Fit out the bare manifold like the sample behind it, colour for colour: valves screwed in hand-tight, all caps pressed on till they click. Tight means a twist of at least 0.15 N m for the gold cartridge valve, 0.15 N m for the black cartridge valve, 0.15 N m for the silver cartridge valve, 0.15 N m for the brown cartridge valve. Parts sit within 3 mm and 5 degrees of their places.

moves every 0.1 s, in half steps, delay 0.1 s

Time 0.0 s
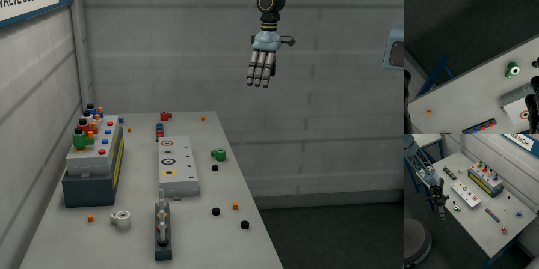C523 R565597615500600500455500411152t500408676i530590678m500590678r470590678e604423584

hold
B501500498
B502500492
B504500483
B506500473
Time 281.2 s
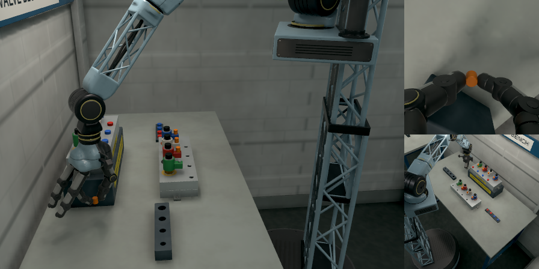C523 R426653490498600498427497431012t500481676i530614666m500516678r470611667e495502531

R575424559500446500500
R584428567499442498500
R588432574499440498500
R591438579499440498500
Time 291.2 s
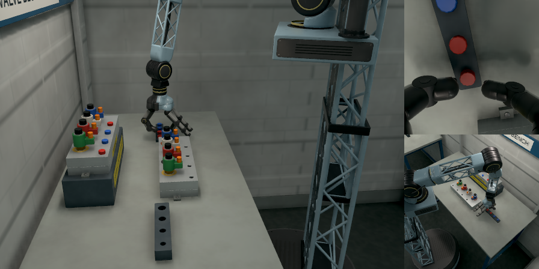C523 R459665635500600500599500485026t500473658i530622659m500522659r470625657e490485650

R498514499i500505496
R499516498
R499514498i500502498
R499512498t500502500m500498500r500501499
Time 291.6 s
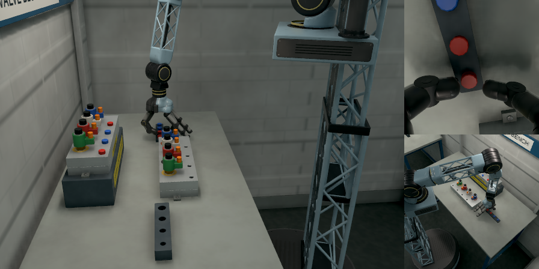C523 R459668635500600500599500485025t500475658i530624658m500523660r470624658e489488650

R499508498t500505500m500495500
R500506500
Rt500504500m500495500
Rt500498500m500495500
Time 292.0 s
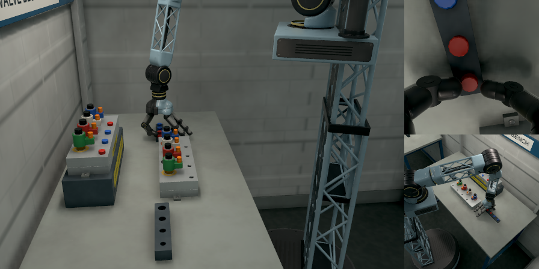C523 R458670634500600500599500485019t500477658i530625657m500520660r470623658e488490649

R502500499m500495500
Rm500495500
R500498500t500503499i500499501m500498499r500501499
Rt500505498i500495504m500498498r500499501
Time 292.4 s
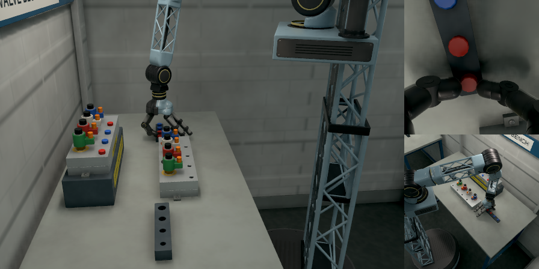C523 R459670634500600500599500485016t500476658i530625657m500515660r470623659e488490649

Rt500506498i500494505m500496498r500497502
R500498500i500493506r500497503
Ri500492506m500495498r500497503
R500496500t500505498i500493505m500494497r500493505
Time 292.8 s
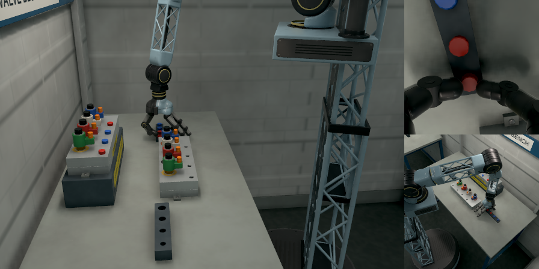C523 R458670634500600500599500485014t500478658i530619662m500515660r470620661e489489649

Rt500506498i500494504m500493496r500495504
Ri500493504m500492496
Rt500507497i500492505m500491495r500501499
Ri500492505m500490495r500501499
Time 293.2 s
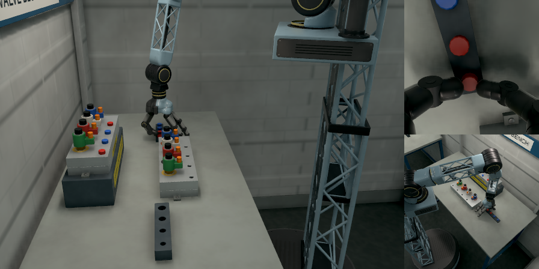C523 R458669634500600500599500485013t500479658i530611667m500515660r470612668e489489649

R502496499i500493504r500499500
R502482499i500492504r500499500
R501462498t500506497i500493504m500491495
R506438490i500494503m500492496r500502498
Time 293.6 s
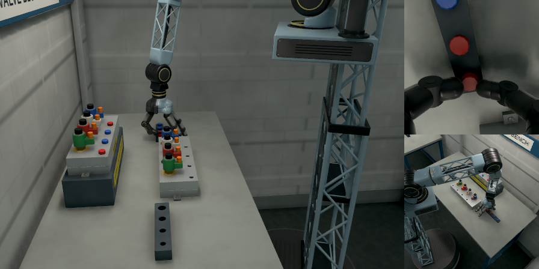C523 R458668634500600500599500485013t500479658i530602673m500515660r470606671e489488649

R511424479t500505497i500496502
R514416459500498500500i500497501m500493496
R519418439500494500500r500505497
R527426421499492498500
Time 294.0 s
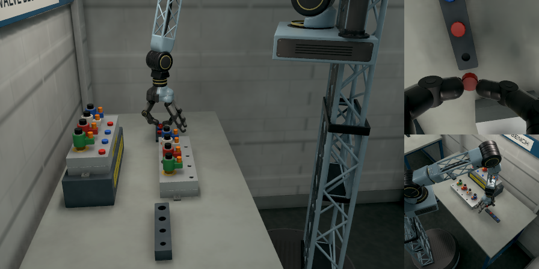C523 R460653630499600500599501485013t500479658i530596676m500515660r470602674e493474647

R533434406499490498500t500505498
R539442395499488498500
R540450386501488498500
R543458379501488498500
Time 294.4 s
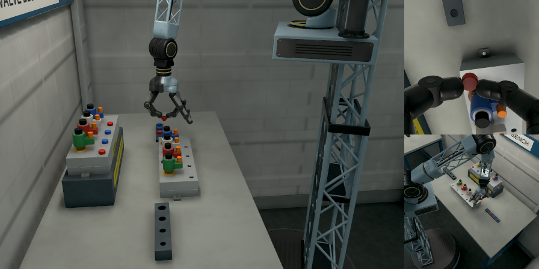C523 R467638611499600500600501492013t500479659i530595676m500515660r470607671e495458631

R542464375500486500500
R542470375500486500500
R541474373499488498500
R543480371499488498500e512480397
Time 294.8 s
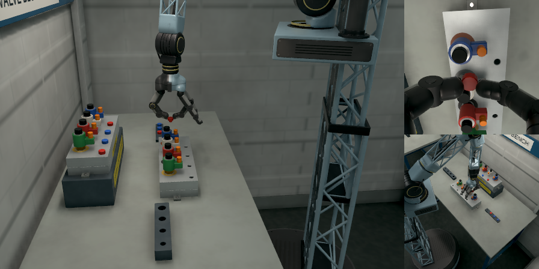C523 R475630586499600500600501502013t500479659i530595676m500515660r470607671e496449606

R542486375499488498500e515486393
R542494377499488498500e514494397
R541502380500488500500e512504406
R538512387498488501500e510514404
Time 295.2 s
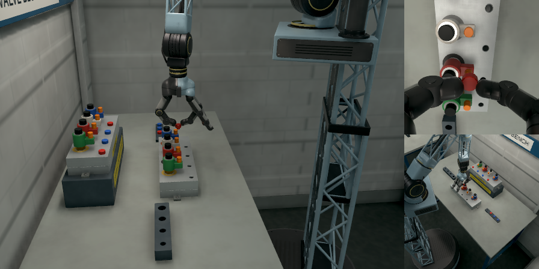C523 R484627559500600500599500510013t500479659i530595676m500515660r470608671e500446584

R535524396498490501500
R530538411500492500500
R526550427500492500500
R521560445
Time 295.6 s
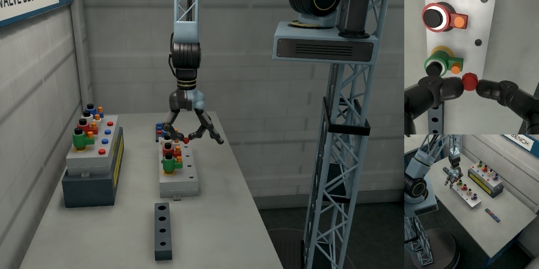C523 R491632537500600500598500518013t500479659i530595676m500515660r470608671e501451563

R514568459
R509572473
R506566484
R505550495
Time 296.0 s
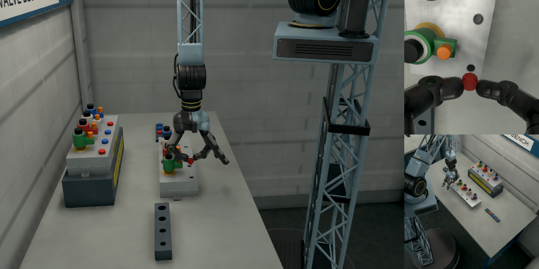C523 R495646527500600500598500520013t500479659i530595676m500515660r470608671e502463544

R501532498
R500514500
hold
hold
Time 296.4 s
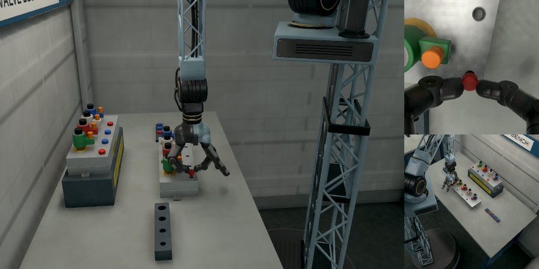C523 R496654526500600500598500520013t500479659i530595676m500515660r470608671e504470535

hold
Rt500507496i500502499m500491496r500502499
R500502500t500510494i500504498m500486492r500503498
R502504499t500512493i500502499m500483490r500502499
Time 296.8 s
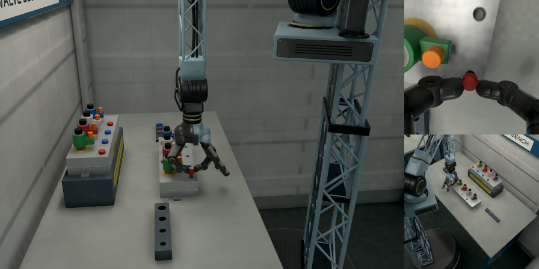C523 R495654526500600500598500520013t500479659i530595676m500515660r470608671e504470535

R502506499r500501499
R500508500t500513493i500498501m500482490r500499500
R500510500r500499501
R500510500r500496503
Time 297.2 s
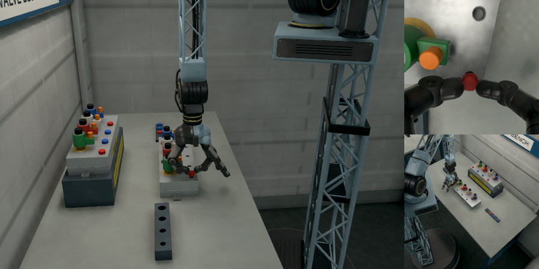C523 R496655526500600500598500520013t500479659i530597675m500515660r470608670e505471533

R502510499i500498501r500494503
R502510501r500498501
R502510501
R502512499t500512493r500498501
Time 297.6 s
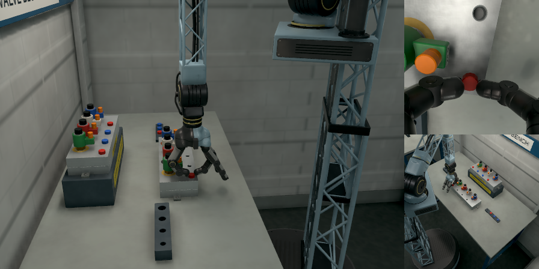C523 R496657526500600500598500520013t500479659i530595676m500515660r470603673e505473531

R500500500
R502498499
hold
Rr500498501
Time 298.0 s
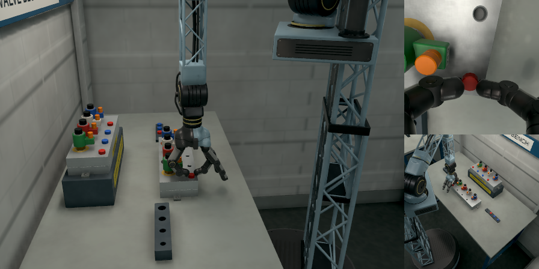C523 R495657526500600500598500520013t500479659i530595676m500515661r470602674e505473531

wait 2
R502500499t500509495m500486493
Rt500503498m500495498
Rt500499500m500501500r500501500
hold
Rt500499500m500502500
R501494502m500501500
R501482502t500498500m500502500r500499500
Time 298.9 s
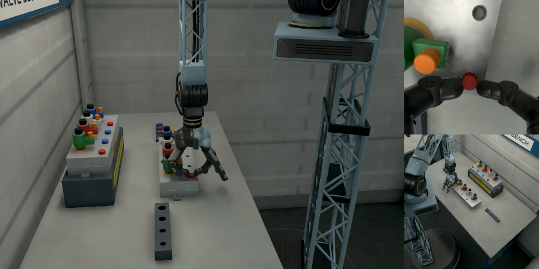C523 R496657526500600500598500520015t500478659i530595676m500516661r470601674e505473531

R502466501t500494500i500504498m500506500r500502498
R502442506t500495500i500515492m500507500r500510493
R500418508500502500500t500497499i500517491r500514491
R494406518t500500499i500516490r500516489
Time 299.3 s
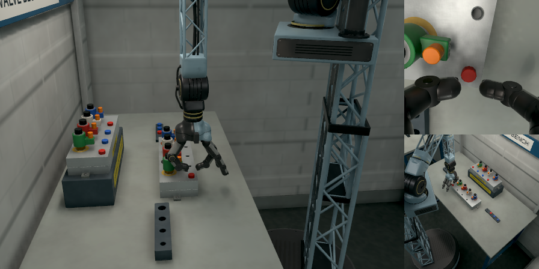C523 R496650526500600500598500520023t500474659i530599674m500521661r470603673e505466536

R490404525i500515490r500515489
R485408537499502498500i500513490
R484418548i500510492m500500499r500506494
R485434560499502498500r500503497
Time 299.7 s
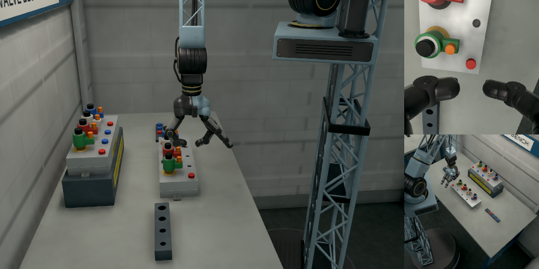C523 R494630531499600500598501519026t500474658i530621661m500523661r470622660e504449560

R484450566r500502498
R481464575i500505496
R474474583499502498500
R469490595
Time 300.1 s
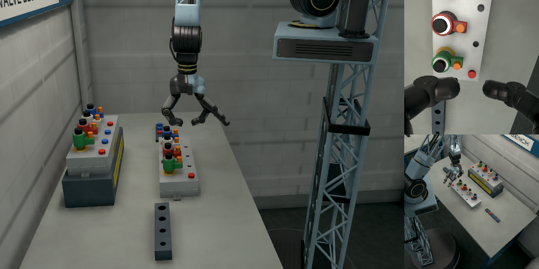C523 R490619545499600500598501518026t500474658i530621660m500523660r470625657e505440580

R465504602500502500500i500501499
R461520612500502500500
R461530618500502500500
R460542624
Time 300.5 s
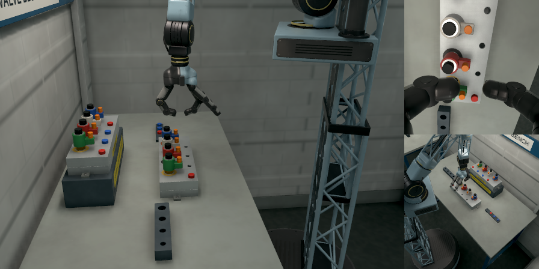C523 R483619566500600500599500517026t500474658i530625657m500523660r470625657e503440599

R463548626500502500500
R464552623501504502500
R464554621
R464556621
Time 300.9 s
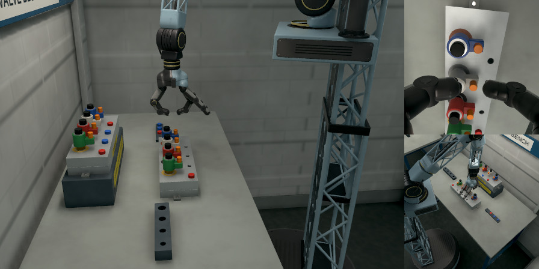C523 R475629592500600499599500515026t500474658i530625657m500523660r470625657e498449618

R464558623500502500500
R465556625
R465556625501504502500
R466556623
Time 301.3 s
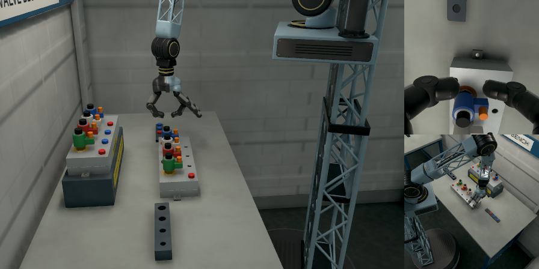C523 R468641618501600499599500514026t500474658i530625657m500523660r470625657e497462641

R467556620
R468554616501502502500
R469554610
R472550590502502501500
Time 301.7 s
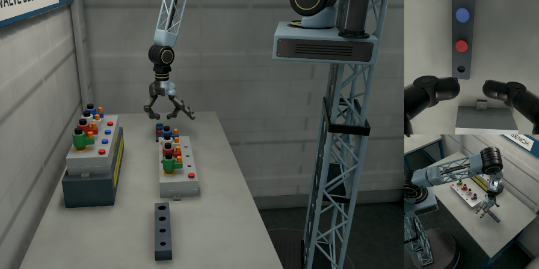C523 R461653643500600499599500512026t500474658i530625657m500523660r470625657e501477663

R479544570
R487536538501502502500
R496530516
R499518502
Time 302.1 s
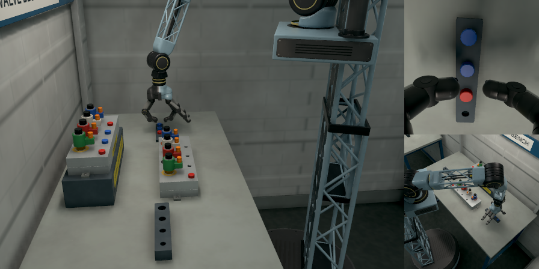C523 R457662658500600500599500511026t500474658i530625657m500523660r470625657e505489675

hold
hold
hold
R499504498
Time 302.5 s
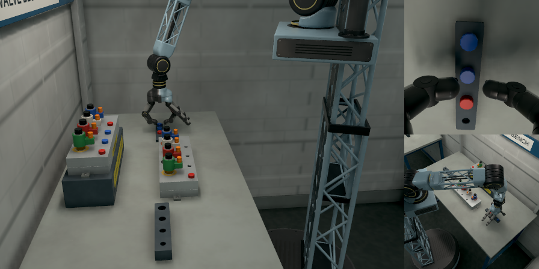C523 R456665659500600500599500511026t500474658i530625657m500523660r470625657e504491675

R497510497
R498516499
R498518501
R498516501
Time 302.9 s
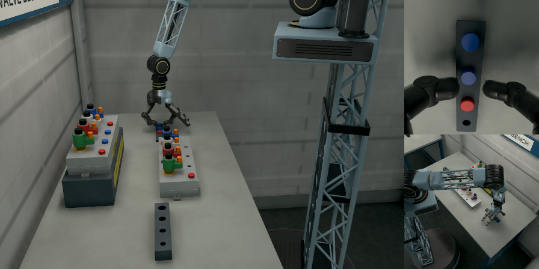C523 R456667658500600500599500511026t500474658i530625657m500523660r470625657e503493674

R499514498t500502500m500499500
R500510500t500505500m500495500
R500506500
R500502500t500504500m500495500
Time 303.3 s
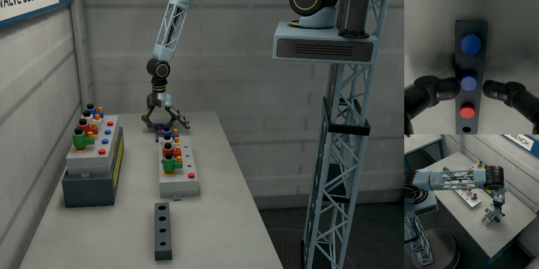C523 R456670658500600500599500511023t500475658i530625657m500522660r470625657e502495674

R500502500t500499500m500495500
Rt500498500m500495500
Rt500499500m500500501
R500500500t500502499i500498502m500497498r500498502
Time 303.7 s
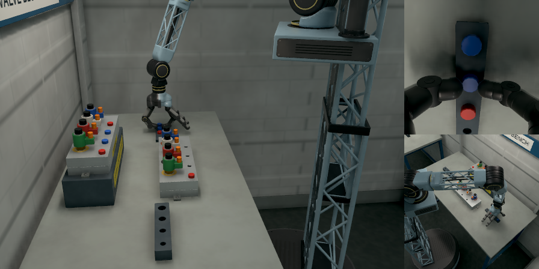C523 R456670658500600500599500511016t500477658i530625657m500517660r470625657e502496674

R500498500t500503499i500495504r500494505
Rt500504499i500494505m500496498r500493506
R500498500r500493506
R500498500t500504499i500494505m500496499r500493505
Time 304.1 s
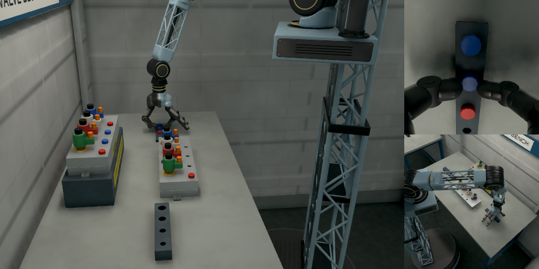C523 R456670658500600500599500511015t500478657i530620661m500516659r470620661e502495674

R501496502i500493505m500495498r500494504
Rt500505498i500493505m500493497r500495503
Ri500494504m500492497r500493504
Rt500506497i500493504m500492496r500493505
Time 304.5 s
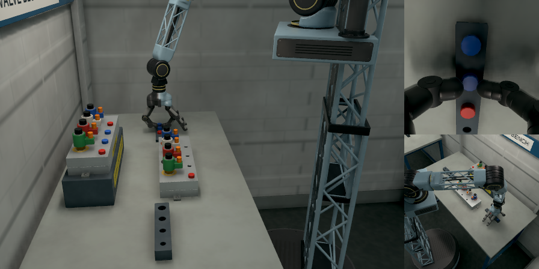C523 R456669659500600500599500511014t500478658i530613666m500516660r470613666e502495674

Rt500507497i500493505m500491495r500493504
R500498500t500506498i500492505m500492496r500493504
R501486498t500503499i500492504m500495498r500493504
R502470491i500497501m500496498r500497502
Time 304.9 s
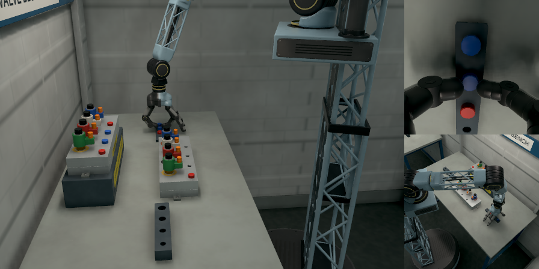C523 R456669659500600500599500511014t500478658i530606671m500516660r470604671e502495674

R510456466i500501499r500501500
R521450437i500505498r500504498
R531446405i500505497r500505497
R536444385r500504497
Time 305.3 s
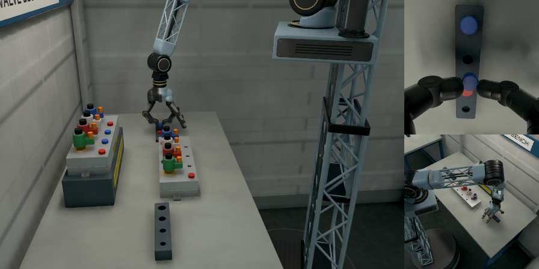C523 R458661652499600500599501511014t500478658i530604672m500516660r470603672e501486669

R541444373i500501499r500502499
R541444371t500504498i500499501m500495498r500499501
R541442373i500496503m500494497r500496502
R540442378t500505498i500493504r500494503e492432376
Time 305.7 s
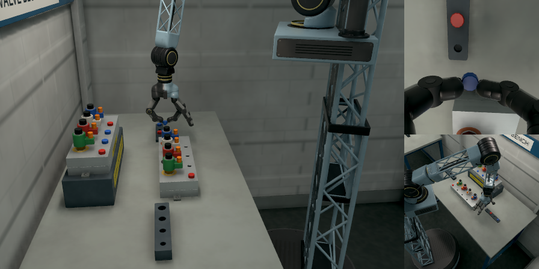C523 R466649627499600500599501511014t500478658i530607670m500516660r470607670e494469643

R542442377m500493497r500494503e501436380
R543442373i500495502r500494503e511440385
R544448375i500495502r500494503e519446390
R544454377e523454397
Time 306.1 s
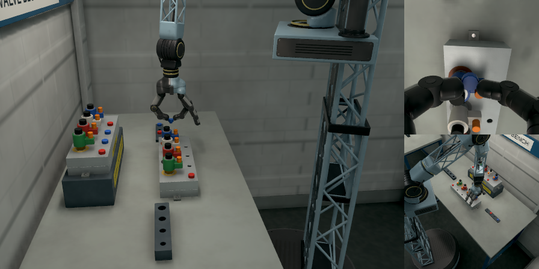C523 R474637601499600500599501511014t500479658i530600674m500516660r470600674e494454615

R545464379
R545472381i500498501r500498501
R542486384
R537500389
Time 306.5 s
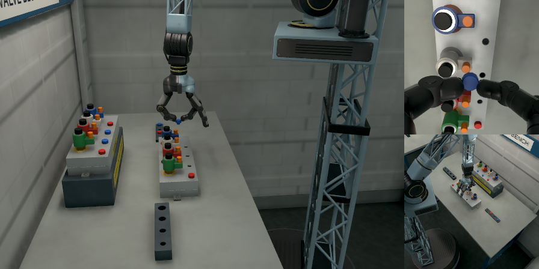C523 R484629575499600500599501510014t500479658i530596675m500516661r470596676e499446590

R530520403
R526536417
R520550435
R519560454
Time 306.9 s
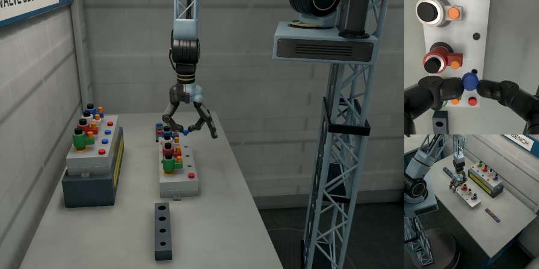C523 R490632554500600500599500511014t500479658i530595676m500516661r470595676e502448568

R512568468
R507574480
R503570489e501570419
R501554496e500556446
